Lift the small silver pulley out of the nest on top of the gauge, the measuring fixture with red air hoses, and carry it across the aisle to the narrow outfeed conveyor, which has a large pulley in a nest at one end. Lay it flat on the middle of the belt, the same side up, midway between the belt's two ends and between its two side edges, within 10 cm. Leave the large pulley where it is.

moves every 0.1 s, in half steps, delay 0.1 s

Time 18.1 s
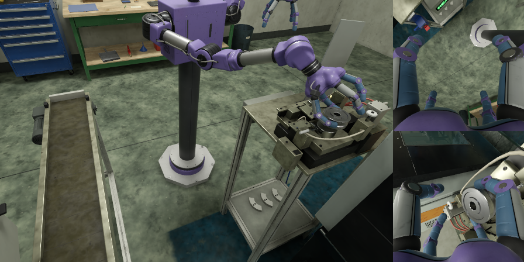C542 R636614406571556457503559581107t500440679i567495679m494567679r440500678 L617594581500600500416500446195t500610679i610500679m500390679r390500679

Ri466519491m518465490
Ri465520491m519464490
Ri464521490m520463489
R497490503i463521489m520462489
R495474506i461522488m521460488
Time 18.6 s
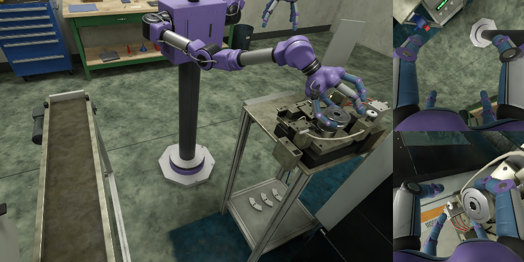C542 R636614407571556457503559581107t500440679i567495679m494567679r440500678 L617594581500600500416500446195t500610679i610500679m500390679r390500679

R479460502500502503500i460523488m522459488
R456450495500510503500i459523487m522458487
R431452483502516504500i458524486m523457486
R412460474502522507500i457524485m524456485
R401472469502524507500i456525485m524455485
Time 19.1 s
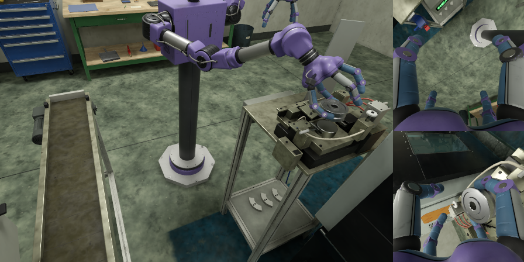C542 R625603405566557451509559581106t500440679i567495679m494566679r440500678 L617594581500600500416500446195t500610679i610500679m500390679r390500679

R398482469503524506500i454525484m525454484
R395494470503524506500i454526483m525453483
R395502470502524504500i453527482m526452482
R394510471502524504500i452527482
R393514473502524504500i451528482m527452482
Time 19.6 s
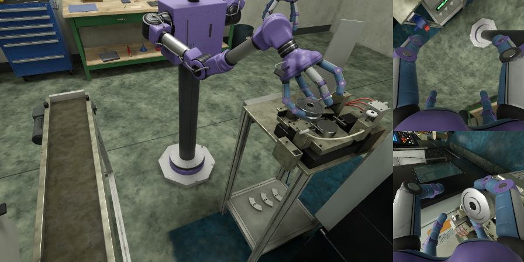C542 R597601396552560439524558578106t500440679i567494679m494566679r440500678 L617594581500600500416500446195t500610679i610500679m500390679r390500679

R394518474500524503500m528452482
R395522475501524501500i451529482
R396526478501524501500i452530481m529452481
R396528478501522501500i452531481m530451481
R396530481501522501500m531451481
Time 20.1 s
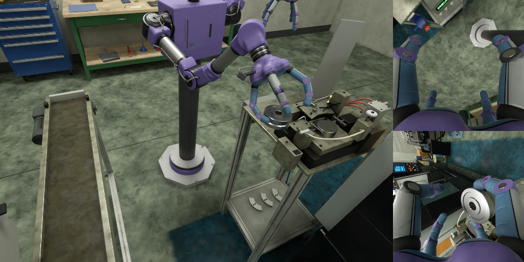C542 R569606390538560430540558571106t500440679i566494679m494567679r440500678 L617594581500600500416500446195t500610679i610500679m500390679r390500679

R396532481503524503500i452532481
R394534482503524503500m532452481
R396534484501522501500
R396534484500522503500
R397534485500524503500
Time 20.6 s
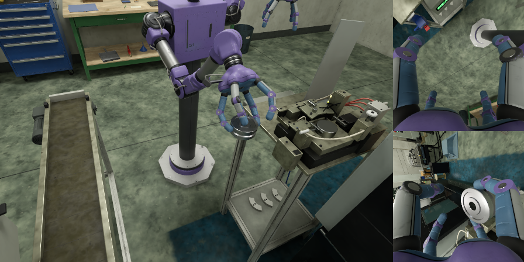C542 R541615385524560424553558562106t500440679i566494679m494567679r440500678 L617594581500600500416500446195t500610679i610500679m500390679r390500679

R397536488501524501500
R397538488501522501500
R397538488501522501500
R399536489501524501500
R398536491501524501500
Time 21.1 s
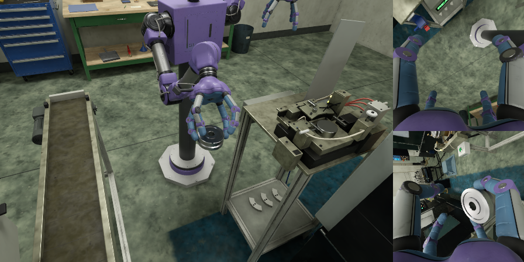C542 R513625381507560420565558549106t500440679i566494679m494567679r440500678 L617594581499600500416499446195t500610679i610500679m500390679r390500679

R398536491501524501500
R398536491501522501500
R401536493501522501500
R399538495501524501500
R399538495503524500500
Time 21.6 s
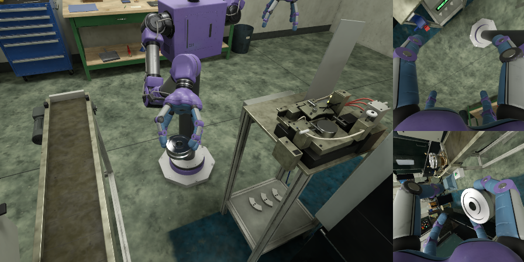C542 R485635379490560421573558535106t500440679i566494679m494567679r440500678 L617594581499600500416499446195t500610679i610500679m500390679r390500679

R399536495501524499500
R399536495500524500500
R399538495501524501500
R399538498503524500500
R398538499501524501500
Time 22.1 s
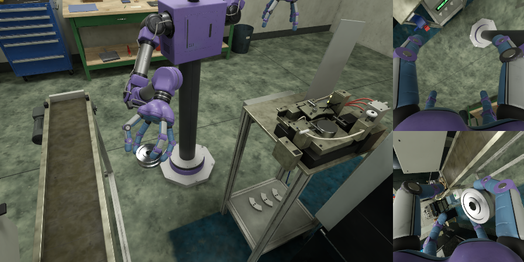C542 R458646377473560425580558518106t500440679i566494679m494567679r440500678 L617594581499600500416499446195t500610679i610500679m500390679r390500679

R400538501501524501500
R401538499503524500500
R400538501503522500500
R400540503500522500500
R400540506500524500500
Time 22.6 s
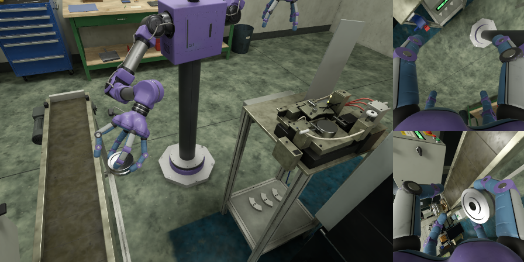C542 R430657377457560432581558501106t500440679i566494679m494567679r440500678 L617594581499600500416499446195t500610679i610500679m500390679r390500679

R400540506503524500500
R401540507503524500500
R401544510501524499500
R404546513501524499500
R406546514503522500500
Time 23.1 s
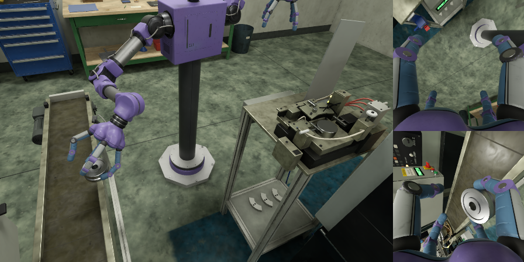C542 R403669380444560443580558482106t500440679i566494679m494567679r440500678 L617594581500600500416500446195t500610679i610500679m500390679r390500679

R409548517503522500500
R415546520500520500500
R422540521501518499500
R439532517501516499500
R460532512501512499500
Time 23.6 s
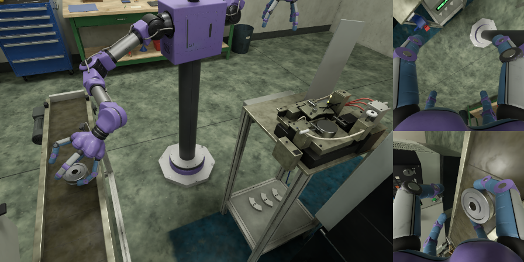C542 R379682385434560455575558468106t500440679i566494679m494566679r440500678 L617594581500600500416500446195t500610679i610500679m500390679r390500679

R480534507
R493532505
R500524503
R503518500
R503510500
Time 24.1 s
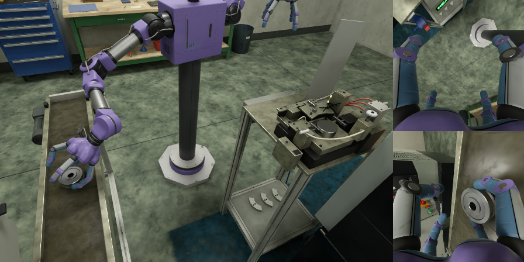C542 R375690386433561458574558465106t500440679i566494679m494567679r440500678 L617594581500600500416500446195t500610679i610500679m500390679r390500679

hold
R500500500
R500500500m532453481
hold
R499498499t500486500i464534486m534465486r486500500
R497496497t500474500i477535491m535478492r474500500
R494492497t500466500i492537497m537493498r465500500
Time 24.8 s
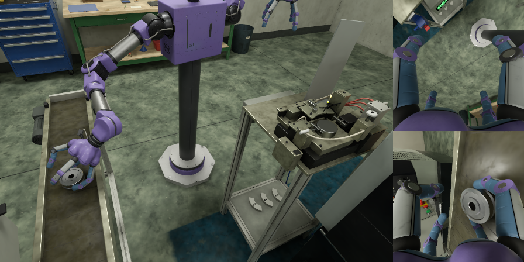C542 R375691386433561458574558466113t500434679i567495679m493566679r434500679 L617594581500600500416500446195t500610679i610500679m500390679r390500679

R494492497t500473500i498537499m537499499r471500500
R497496497i502534499m536503499
R499506499t500493500i502529498m531503498
R499506501i502524497m528504496
R497504500i500518498m524502496
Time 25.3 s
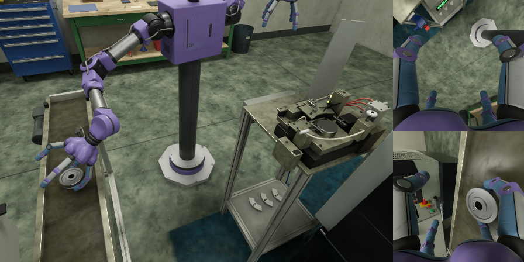C542 R374688385433560457574558465166t500401679i587515681m512586682r401500679 L617594581500600500416500446195t500610679i610500679m500390679r390500679

R497504500i500513498m520502496
R499504501i501509498m516503496
R497504500i501506498m513504496
R497502500i501503498m509505497
R497500500i502500499m506505498
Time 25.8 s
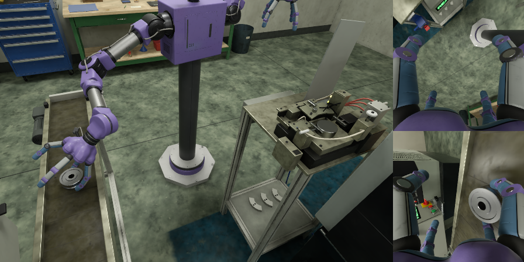C542 R373686384433560457574557465173t500400679i594520679m519593679r401500679 L617594581500600500416500446195t500610679i610500679m500390679r390500679

R497498500i501497499m503506498
R497498500i501495500m500506498
R500496500i503489500m497505498
R503492503i504485501m495504499
R506484503i503489500m490502500
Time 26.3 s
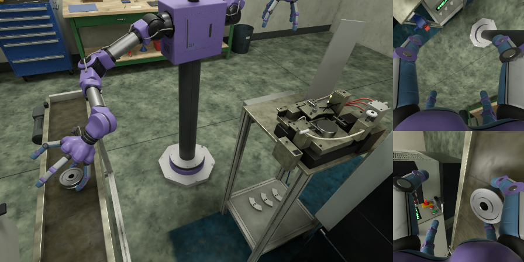C542 R372685384433561458574557465180t500400679i597512679m519599677r401500679 L617594581500600500416500446195t500610679i610500679m500390679r390500679

R510474504i502491500m488500501
R517464508m489499502
R528456514m489499501
R536450520
R545450522
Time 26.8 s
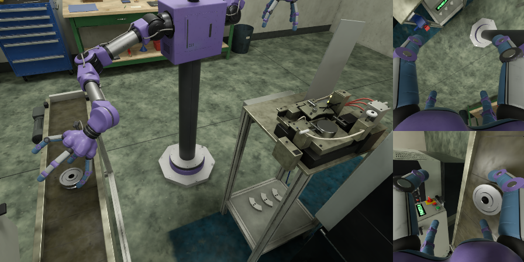C542 R377676386433561457574558466180t500400679i600500679m502600679r401500679 L617594581500600500416500446195t500610679i610500679m500390679r390500679

R552452526m499500500
R551458527
R545466525
R535478518
R523488510
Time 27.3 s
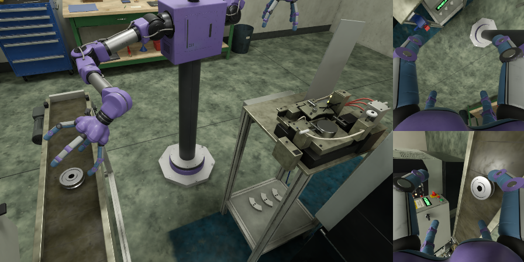C542 R390665393433561457574558466180t500400679i600500679m500599679r401500679 L617594581500600500416500446195t500610679i610500679m500390679r390500679

R512494505
hold
hold
hold
hold
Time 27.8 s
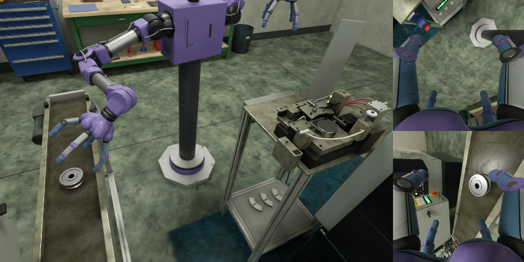C542 R392664394433561458574558466180t500400679i600500679m500599679r401500679 L617594581500600500416500446195t500610679i610500679m500390679r390500679

hold
hold
hold
hold
hold
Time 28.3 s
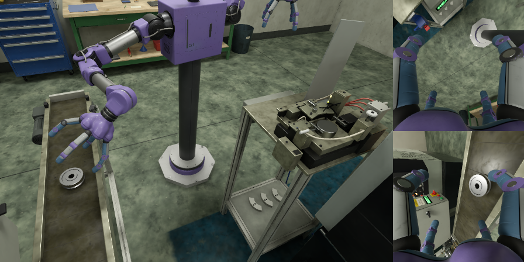C542 R392664394433561458574558466180t500400679i600500679m500599679r401500679 L617594581500600500416500446195t500610679i610500679m500390679r390500679

hold
hold
hold
hold
hold
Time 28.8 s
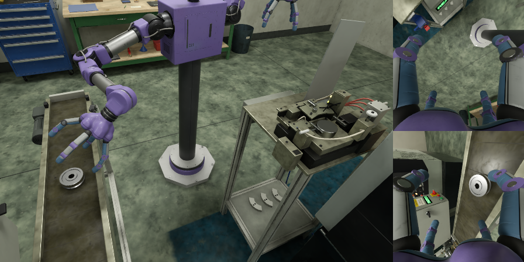C542 R392664394433561458574558466180t500400679i600500679m500599679r401500679 L617594581500600500416500446195t500610679i610500679m500390679r390500679

done
